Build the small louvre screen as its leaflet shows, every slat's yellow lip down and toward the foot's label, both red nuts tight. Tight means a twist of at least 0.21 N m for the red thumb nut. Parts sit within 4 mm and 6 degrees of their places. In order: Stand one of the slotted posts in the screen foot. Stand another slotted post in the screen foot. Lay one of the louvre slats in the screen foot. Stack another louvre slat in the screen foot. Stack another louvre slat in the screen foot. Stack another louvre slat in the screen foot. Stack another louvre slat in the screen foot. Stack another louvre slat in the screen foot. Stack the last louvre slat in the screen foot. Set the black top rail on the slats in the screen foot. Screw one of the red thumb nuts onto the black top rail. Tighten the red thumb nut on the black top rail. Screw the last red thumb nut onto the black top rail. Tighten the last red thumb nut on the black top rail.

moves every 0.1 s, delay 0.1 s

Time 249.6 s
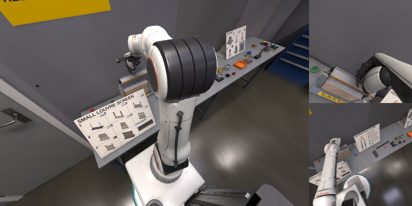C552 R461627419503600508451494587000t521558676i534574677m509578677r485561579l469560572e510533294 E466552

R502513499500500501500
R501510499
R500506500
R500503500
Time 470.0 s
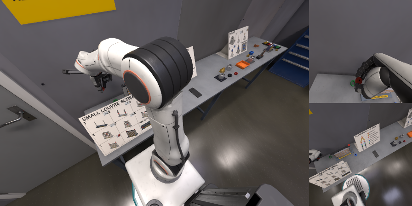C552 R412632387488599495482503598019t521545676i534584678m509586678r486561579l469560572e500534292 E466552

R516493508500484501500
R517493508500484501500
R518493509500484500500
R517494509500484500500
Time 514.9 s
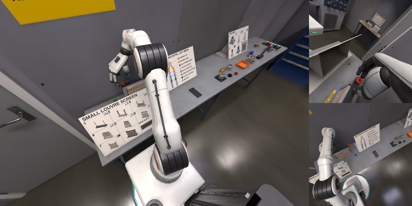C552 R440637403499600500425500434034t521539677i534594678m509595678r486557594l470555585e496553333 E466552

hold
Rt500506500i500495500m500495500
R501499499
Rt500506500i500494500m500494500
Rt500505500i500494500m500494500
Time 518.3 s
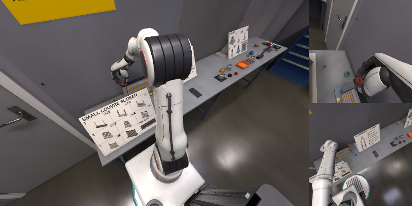C552 R441637404500600500407500536018t521547677i533585678m509587678r486561579l469559572e506536304 E466552

R500500498501524499500
R500500499501524499500
R500500499501522499500
R500500499501520499500
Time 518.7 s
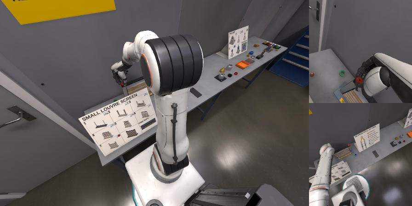C552 R441637404500600500426500568018t521547677i534585678m509587678r486561579l469559572e507534296 E466552

R500500499501516500500
R500499499501511500500
R500499499501506499500
hold
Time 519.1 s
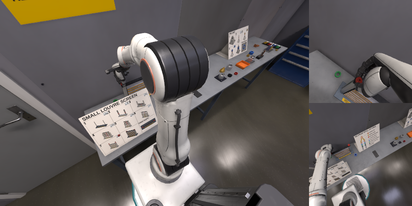C552 R441637404500600500443499582018t521547677i533585678m509587678r486561579l469559572e507533294 E466552

R500499499500501500500t501515495i499494498m499492497
Rt501513496m499493497
hold
hold
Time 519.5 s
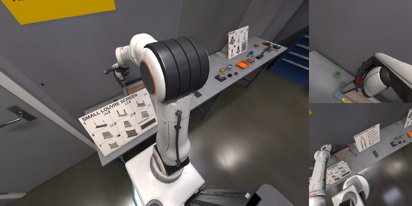C552 R441637404500600501444500583018t520546677i534585678m508587678r486561579l469559572e507533293 E466552

R500499499500503500500m500493498
R500499499500507499500
R500499499500512499500t502515496m500492497
R500500500500516500500t503517495i499493498m500491496
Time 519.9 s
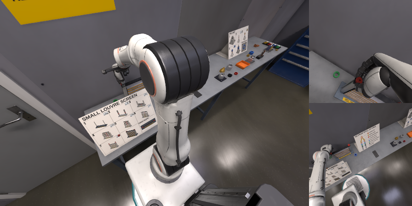C552 R441637404501600500450500587018t520547677i534584678m508588678r486561579l469559572e507533293 E466552

R500500499500518500500t503519494m500490496
R500500499500519500500i499492498
R499500499500520499500
R499500499500523499500t503518495
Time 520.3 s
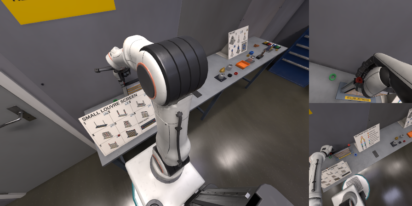C552 R441637404500600500480500598018t520547676i534584678m509588678r486561579l469559572e505533292 E466552

R499500500500526499500
R499500501501526499500
R499500501501526499500
R499500501500526499500
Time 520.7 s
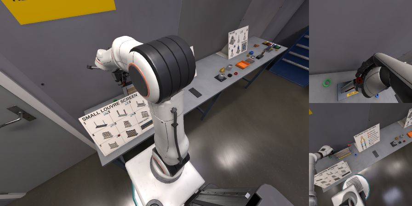C552 R441637404500600501515499599018t520547677i534584678m509587678r486561579l469559572e502534295 E466552

R499500501499525499500
R499500501499525499500
R499500501500526499500
R500500501500526500500
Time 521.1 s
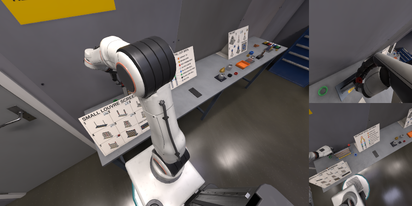C552 R441637404501600500556500583018t520547677i534584678m509587678r486561579l469559572e492538302 E466552

R500500501500525500500
R500500501499521499500
R500501501499517499500
R500501501499512500500
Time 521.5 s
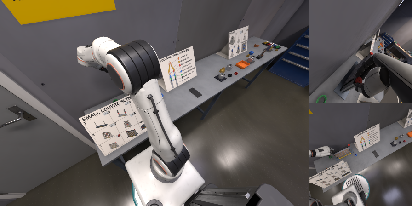C552 R441637404501600500580499561018t520547677i534584678m509587678r486561579l469559572e485542308 E466552

R500501501500506500500
R500501501500502500500
hold
hold
Rt502510497i499496498m500494498
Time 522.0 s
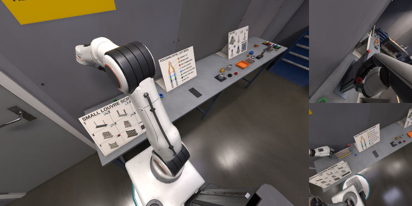C552 R441637404501600500583499556019t520546677i534584678m509588678r486561579l469559572e484543310 E466552

Rt500501500i500499500m500499500
Rt500499500i500501500m500501500
Rt500499500i500502500m500502500
Rt501498500i500502500m500502500
Rt501498500i500503500m500502500
R501499499t501494500i500508500m500507499r500498503l500499502
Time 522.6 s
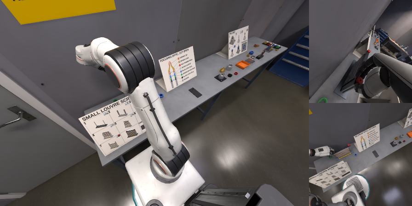C552 R441637404501600500583499556024t520543677i534587678m509591679r486561579l469559572e484543310 E466552

Rr500497508l501497508
Rt501497500m500503500l500499506
Rm500498500r500499503l501499503
R501499499500499500500r500499506l501498504
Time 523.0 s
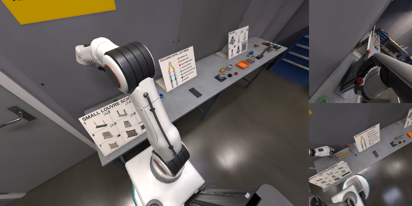C552 R441637404501600500583500556035t521539677i534594678m509596678r486558587l469557578e484543310 E466552

R501498499500497500500r500500507l501498504
R501498499500493500500r500501505l501499505
R502499499500489500500r500500502
R502500498500484500500r500500501
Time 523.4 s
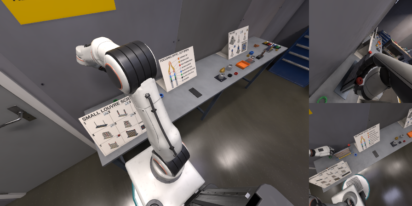C552 R441637404501600500576499565034t521539677i534594678m509594678r486557593l470555584e486541308 E466552

R501499499500478501500
R501499499500473501500
R502499498500470500500
R502498498501468500500
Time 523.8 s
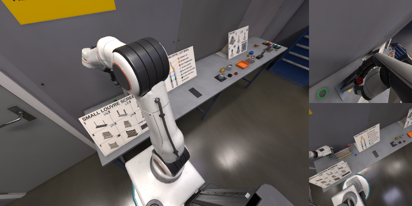C552 R441638404501600499551500586034t521539677i534594678m509594678r486557594l470555584e492538303 E466552

R502498497501467501500
R502498497500468502500
R502498498500468502500
R502498499501470501500
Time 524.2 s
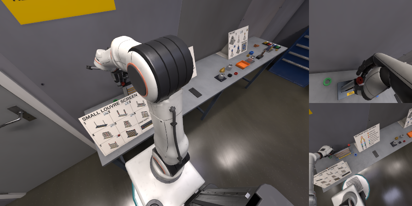C552 R441637403502600499503501600034t521539677i534594678m509594678r486557594l470555584e501534295 E466552

R502498500501476501500
R502498500500480501500
R502499500500481501500
R503499500500482501500
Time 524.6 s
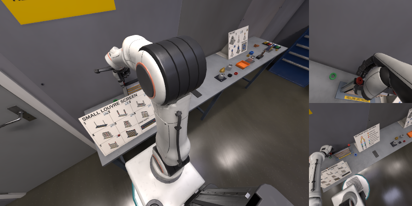C552 R441637404502600500466500594034t521539677i534594678m509594678r486557594l470555584e506533293 E466552

R503499500500483501500
R502499500500483502500
R502499499499482501500
R501499499499481501500
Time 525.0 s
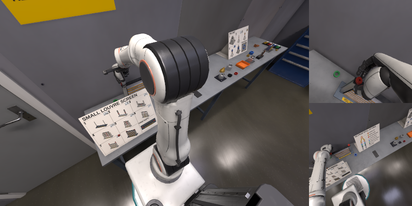C552 R441637404501600501442500582034t521539677i534594678m509594678r486557594l470555584e507533293 E466552

R500499500500481501500
R501499500500480501500
R501499500499477501500
R501499500499473501500
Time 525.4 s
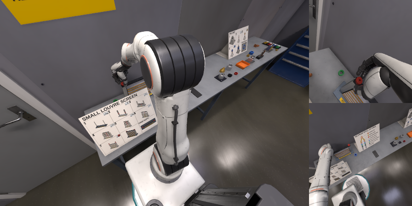C552 R441637404501600502420500560034t521539677i534594678m509594678r486557594l470555584e507534297 E466552

R501499500499470501500
R501500500499469501500
R502500500498467501500
R502500500498467501500
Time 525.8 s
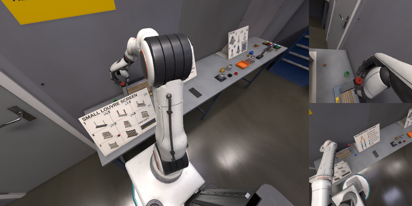C552 R440637404500600502401500511034t521539677i534594678m509594678r486557594l470555584e504538311 E466552

R501499500498468500500
R501499500498468500500
R501500500498469500500
R502501500499471500500
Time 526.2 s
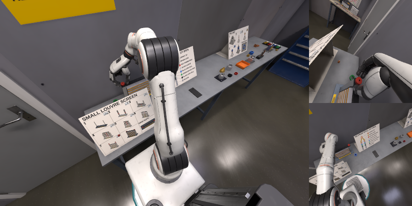C552 R440637403499600502405500469034t521539677i534594678m509594678r486557594l470555584e501544321 E466552

R501501499499476499500
R500500499498481499500
R500500499498486499500
R501500499499491499500
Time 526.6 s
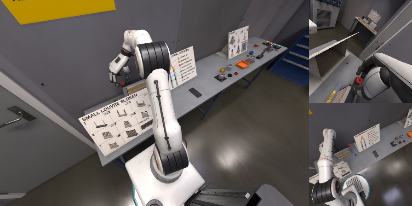C552 R441637403499600501422500437034t521539677i534594678m509594678r486557594l470555584e497552332 E466552

hold
R501499499499499500500
hold
hold
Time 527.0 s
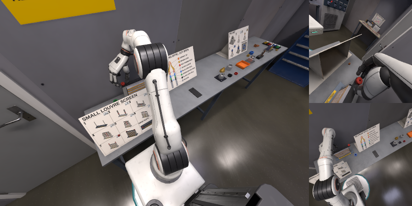C552 R441637403499600500425499434034t521539677i534594678m509594678r486557594l470555584e496553333 E466552

Rt500501500i499499500
Rt500506500i499495500m500495500
Ri500495500
Rt500505500i500495500m500495500
Rt500505500i500495500m500495500
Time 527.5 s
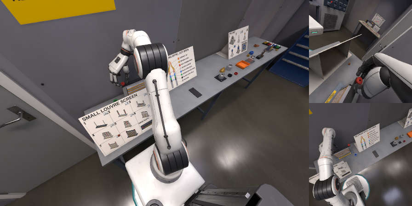C552 R441637403499600500425499434025t521543677i533590678m509590678r486557594l470555584e496553333 E466552

Rt500505500i500495500m501500500
Rt500500499i500495500
Rt500503499i500499500m500497499
Rt501510497i499497498m499493498r500500498l500501498
